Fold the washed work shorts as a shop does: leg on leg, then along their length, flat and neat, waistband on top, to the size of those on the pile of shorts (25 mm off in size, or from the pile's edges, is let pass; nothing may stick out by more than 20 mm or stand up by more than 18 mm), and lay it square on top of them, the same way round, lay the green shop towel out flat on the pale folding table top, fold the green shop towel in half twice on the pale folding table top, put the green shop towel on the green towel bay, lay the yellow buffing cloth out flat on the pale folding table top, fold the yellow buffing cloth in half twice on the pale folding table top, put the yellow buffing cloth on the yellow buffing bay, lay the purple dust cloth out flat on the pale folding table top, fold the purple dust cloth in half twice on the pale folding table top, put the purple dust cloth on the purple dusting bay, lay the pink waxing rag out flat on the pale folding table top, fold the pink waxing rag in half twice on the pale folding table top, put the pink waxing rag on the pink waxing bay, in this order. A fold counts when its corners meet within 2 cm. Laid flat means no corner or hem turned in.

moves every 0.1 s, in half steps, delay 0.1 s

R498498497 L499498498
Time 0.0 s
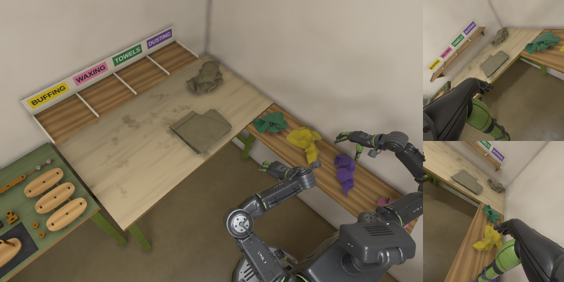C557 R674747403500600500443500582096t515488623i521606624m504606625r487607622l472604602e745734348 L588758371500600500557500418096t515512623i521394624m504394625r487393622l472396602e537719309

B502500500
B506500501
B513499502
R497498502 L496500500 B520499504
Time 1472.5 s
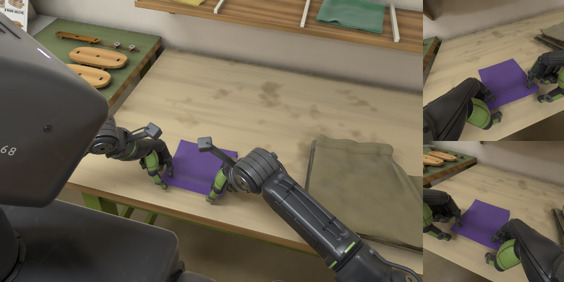C543 R506667387456590500528514595014t515527624i515567626m506544574r490540566l479540559e569631304 L479667396537590476472486405014t515473625i515432625m506456574r490460566l479461560e382640364

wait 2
R498496500 L500494500
R498492500 L498490500
R498486500 L498484498
R498480500 L500480496
R498478498 L500478496
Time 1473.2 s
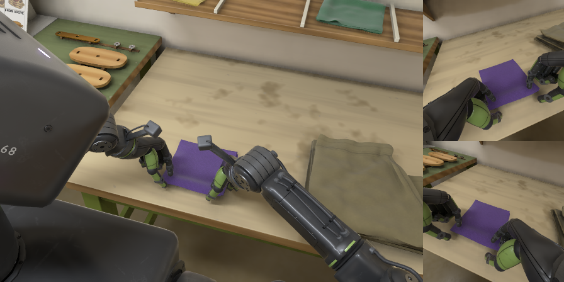C543 R506666387456590500528514595014t515527624i515567626m506544574r490540566l479540559e569631304 L479665396537590476472486405014t515473625i515432625m506456574r490460566l479461560e382640364

R500478498 L500478496
R500482500 L500482498
R500486500 L500486500
hold
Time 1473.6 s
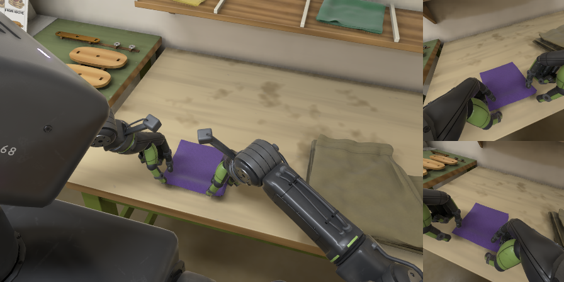C543 R506662387456590500528514595014t515527624i515567626m506544574r490540566l479540559e569629305 L479661395537590476472486405014t515473625i515432625m506456574r490460566l479461560e383638366

hold
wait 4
R500498500
hold
hold
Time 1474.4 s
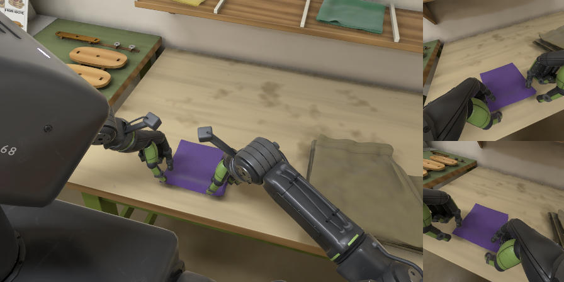C543 R506661387456590500528514595014t515527624i515567626m506544574r490540566l479540559e569629306 L479660396537590476472486405014t515473625i515432625m506456574r490460566l479461560e383638366

hold
R503498512500494500500e500490510 L502498500498498500500
R505498530500488500500 L504498504498494500500
R508500546498482500500 L506498510498490500500
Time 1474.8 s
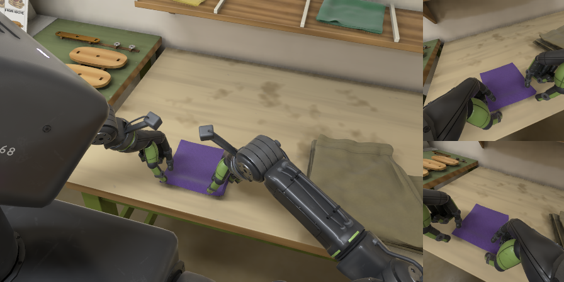C543 R507661389456590498525514596014t515527624i515567626m506544574r490540566l479540559e570628306 L480660396537590475473485405014t515473625i515432625m506456574r490460566l479461560e383638366

R511500552496478500500 L505496512496486500500
R513496557498472500500 L507496512494484500500
R513496559498470500500 L506498510494482500500e516498507
R513498557498470498500 L504498510496482500500
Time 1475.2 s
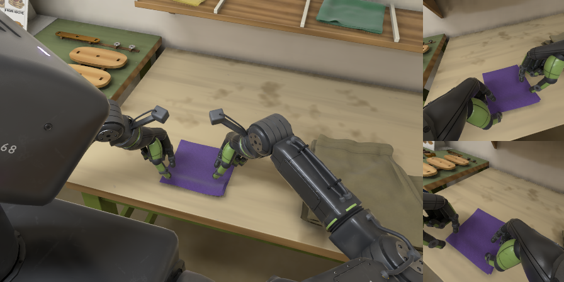C543 R510661403457589487504517598014t515527624i515567626m506544574r490540566l479540559e565625317 L481660399540589477485481403014t515473625i515432625m506456574r490460566l479461560e388638367

R511498552498470498500 L504500510496484500500
R508496544498468498500 L504500510494484500500
R508496538498468500500 L502500508494482500500
R508496532498470500500 L504498506494482500500
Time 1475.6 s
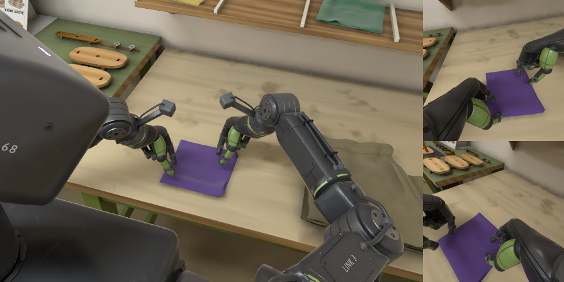C543 R512661411462589476484519597014t515527624i515567626m506544574r490540566l479540559e560622326 L482661401542588478495478403014t515473625i515432625m506456574r490460566l479461560e390639368

R505496526498470498500 L502500504494482500500
R503498520498468498500 L502500502496482500500
R499500514498470498500 L500502500496484500500
R496508506498478500500 L498508500496488500500
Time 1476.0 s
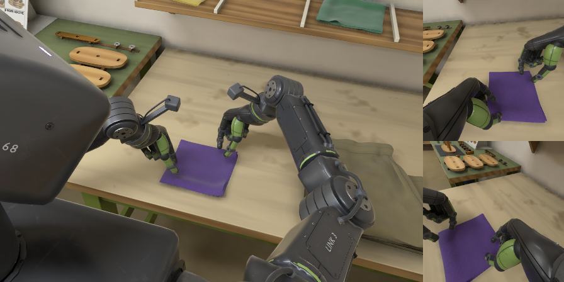C543 R513661417469589466462521590014t515527624i515567626m506544574r490540566l479540559e551617336 L483661402545587480509474404014t515473625i515432625m506456574r490460566l479461560e394640368

R496516502498486500500 L498514500498492500500
R498526500 L500524498
R500528500 L502530498
R502518498 L500520498
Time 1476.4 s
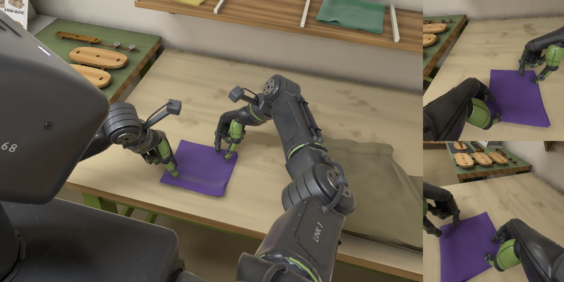C543 R513666418472588462454523586014t515527624i515567626m506544574r490540566l479540559e545616341 L483666403546587481513472405014t515473625i515432625m506456574r490460566l479461560e395641366

L500506498500500500500
hold
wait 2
R498500496 L500498498
R498502496 L500500498
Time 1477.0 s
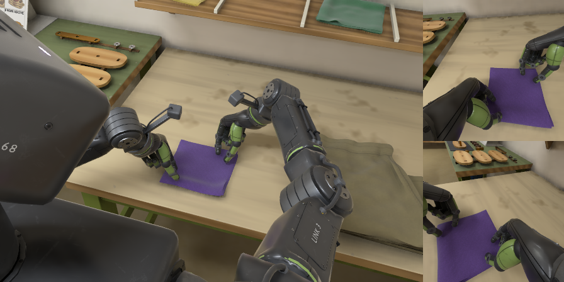C543 R513667418472588462455522586014t515527624i515567626m506544574r490540566l479540559e544617341 L483667403546587481513472405014t515473625i515432625m506456574r490460566l479461560e394642365

R500502498 L500502498
R500502498 L500504498
R500502498 L498504498
R500502496 L498504498
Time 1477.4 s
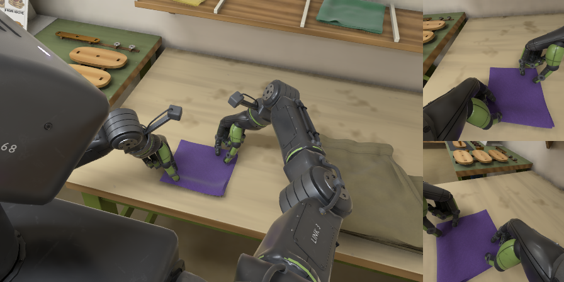C543 R513668417472588462454522586013t515527624i516567626m506544574r490540566l479540559e544617341 L483668403546587481513472405014t515473625i515433625m506456574r490460566l479461560e394642365

R501502486500506498500i499501500 L494504498500506500500
R501504476500514498500 L490504500498514500500
R501504470500518500500 L488502501498516500500i499499501
R501504470498518500500 L488502501500516502500
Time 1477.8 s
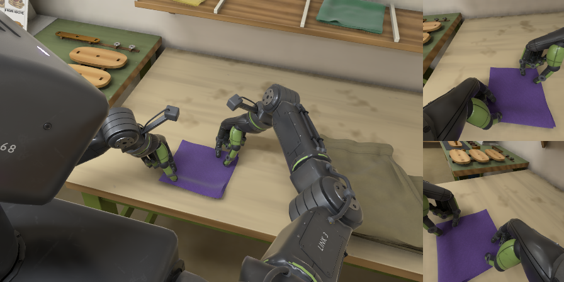C543 R513668415470589465460522589013t515526624i515567625m506544574r490540566l479540559e548619337 L482668403545587478507472404013t515473625i516435625m506456575r490460566l479461560e393642365

R500504468498518500500 L488502503500516502500i499497501
R498504468498518500500 L488504505498516500500
R498504468498518500500 L488504503498518500500i499496501
R496504468498518500500 L490502502500518500500i498495501
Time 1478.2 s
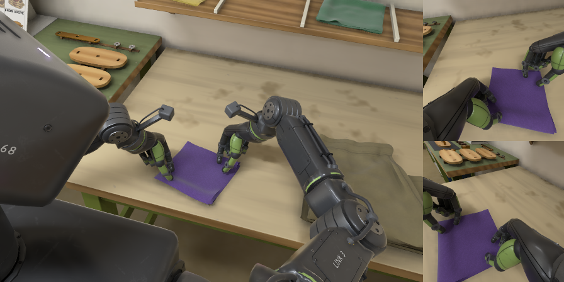C543 R513668409464588470474522594013t515526624i515567625m506544574r490540566l479540559e557624328 L480668403541587472493472404012t515473625i516436625m506456575r490460566l479461560e389640366

R496504468498518500500 L490502502500516500500i498494501
R494504468498516500500 L490504502500516502500
R494504468498516500500i499501500 L492504502500516502500i499494501
R494504468498518500500 L492504502498516500500i498493501
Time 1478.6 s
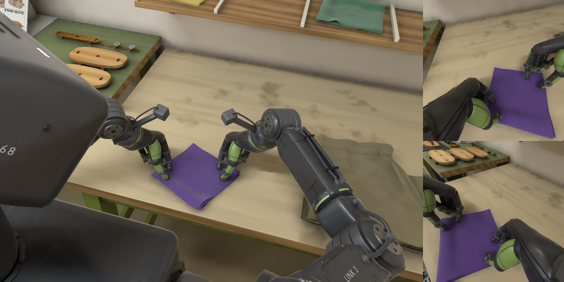C543 R512668404461588474484522596013t515526624i515567625m506544574r490540566l479540559e561626322 L479668404537587468483473405013t515473625i515435625m506456575r490460566l479461560e387639367

R494506466498518498500 L494504504498516500500
R492506466498518498500 L494504504500516502500i498493501
R490504466498518500500 L494504502500516502500i499492501
R490504468498518500500 L494502502498516500500
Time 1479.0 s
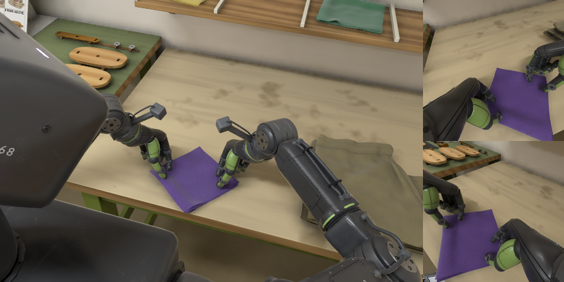C543 R510668397458589480499521598014t515526624i515567625m506544574r490540566l479540559e565628314 L478668404533587463470473408013t515473625i515435625m506456575r490460566l479461560e386637368

R490506468498518500500 L496504502498516500500
R488506469498516500500 L498504502500516502500i498492501
R488504467498516500500 L500502500500518502500
R488504467498518500500 L500502500500518500500
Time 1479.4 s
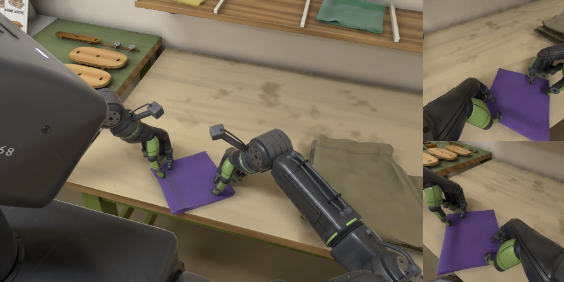C543 R508668392456588485510521597014t515526624i515567625m506544574r490540566l479540559e567629311 L478668405529587460461473412013t515473625i515434625m506456575r490460566l479461560e387636369

R488506469498518500500 L500504500500516500500
R486506469496518500500 L500504500500516500500i499493500
R484504469496518500500i500501501 L502504498498516502500
R484504469498518500500 L504502498498516502500
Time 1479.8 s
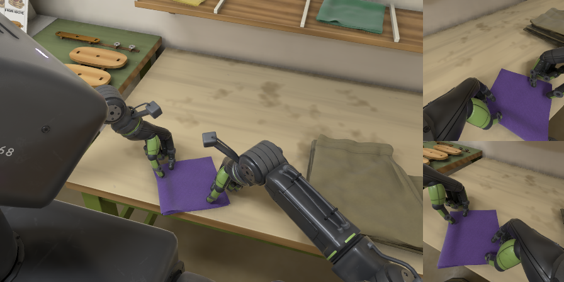C543 R506668387454588491523521595014t515526624i515567625m506544574r490540566l479540559e568631306 L478668405524587457450473418014t515473625i515432625m506456575r490460566l479461560e387635370

R485506471498518500500 L504502498500516500500
R484506469498518500500 L504504496500518500500
R482506469496516498500 L506502496500518500500i499495501
R483506471496516498500 L506502496500516500500t500495499i501500500m500500499
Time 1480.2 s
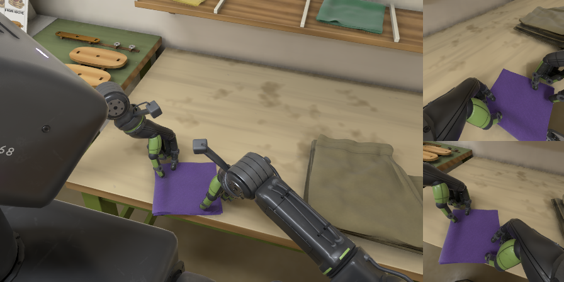C543 R503668381453588498535521591014t515526624i515568626m506544574r490540566l479540559e567634303 L479668405518587454440473425015t515473625i515431625m506456575r490460566l479461560e389634371

R481504471498518500500i500499499 L506504494498516502500t500491498i501506499m500500497r500500498l500500498
R481506471498518500500i499499499 L506502494498516502500t500489497i501509498r500500497
R479504471498518500500 L508500492500518500500m500500497r500500497l501500497
R479502475498516500500 L508500492500516500500t500508502i499496502m500500502r500500502l500500502
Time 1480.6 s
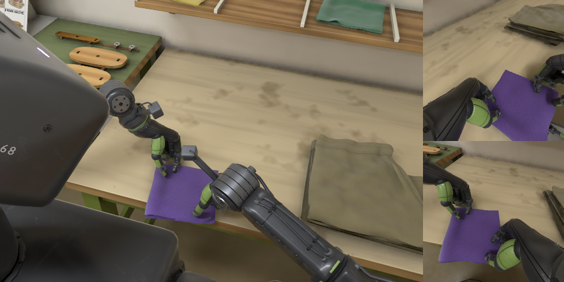C543 R499668377454588503547521586013t515526624i515566625m506544574r490540566l479540559e565637302 L480669404512587452432472433002t515464622i516438624m507456572r490460564l479461558e392633373

R487504483498510500500 L504500496500510500500i499494502r500500502l500500502
L500500498t500509502r500500502
Ri500502501 Li499495501r500500501
Li499494502
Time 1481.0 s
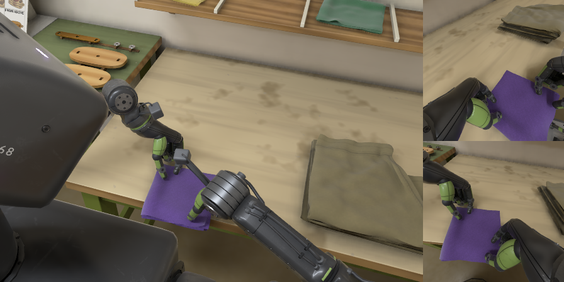C543 R497668374454588506552521583013t515526624i515566625m506544574r490540566l479540559e563639301 L481669403509587451427472437011t515473625i516437624m507456574r490460566l479461559e394632373

Li499493502
hold
R496502496 Li499492501
R498496496 L500496500i499492501
R498488496i499502500 L500486500i499491501
R498480498 L500480498i499493501
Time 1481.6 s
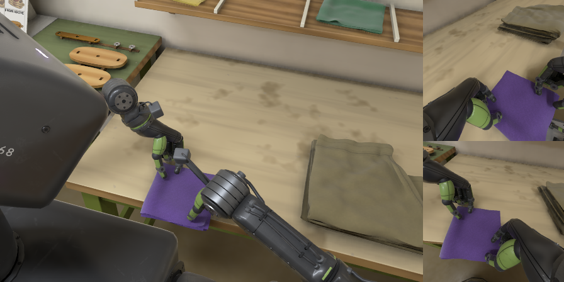C543 R497668374454588506552522583014t515526624i515568626m506544574r490540566l479540559e563639302 L481668403509587451427472437014t515473625i515432626m507456574r490460566l479461559e394632373

R498476498 L500478498i500498500
R498476498i500499500 L498476498i500504499
R498478498 L498476498i500505499
R498486500 L498484500
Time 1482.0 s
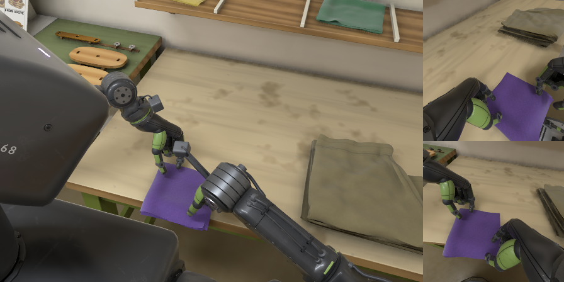C543 R497663374454588505552522583014t515527624i515567625m506544575r490540566l479540559e564638304 L481663403509587451427472437015t515473625i515431625m507456574r490460566l479461559e394630375

hold
R500498498
hold
hold
Le494490506
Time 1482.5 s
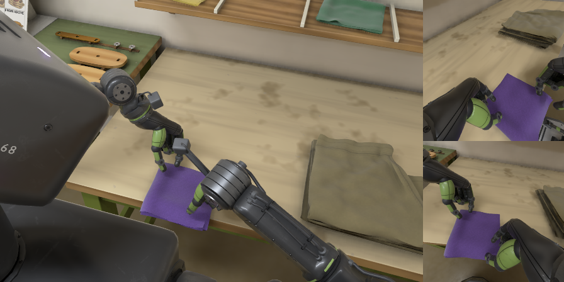C543 R497662374454588505552522583014t515527624i515567626m506544575r490540566l479540559e564638304 L481662403509587451427472437014t515473625i515432625m507456574r490460566l479461559e394630375

L500498498e490478510
Rt500497500i500502500 L500496498t500503500i500498500e489474513
R502494498504498500500t500486500i500514500 L494494494504498498500t500515500i500486500
R504488496508494498500t500474500i500526500 L488490491508494494500t500526500i500475500
